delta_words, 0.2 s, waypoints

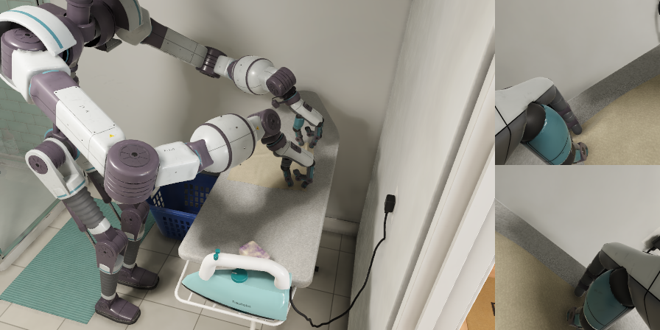R 174 854 1081, 1 100 0, 99 -1 -16, 8, tips 22 39 153, 23 82 156, 8 54 93. L 235 854 1323, 1 100 -1, -97 1 25, 6, tips 21 -38 153, 23 -76 156, 8 -54 93. Camera 1755, 1 59 81, 100 -1 0

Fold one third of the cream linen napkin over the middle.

R left 4 down 4 away 1 tipleft 1 close 8t500503500i501491499m500500500 L left 4 down 4 away 1 tipleft 1 close 6t500496500i501509499m500500500
